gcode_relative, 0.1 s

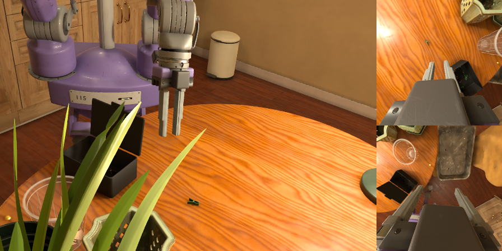R 529 -236 360, 0 0 -100, 0 -100 0, 80. L 460 168 161, 30 -3 -95, 41 -90 16, 23. Camera 1129 85 600, -83 15 -53, 13 99 9

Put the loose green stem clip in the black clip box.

T2 G91 G1 X6.3 Y6.0 Z-5.6 A-0.3 B1.7 C3.5 S22.8
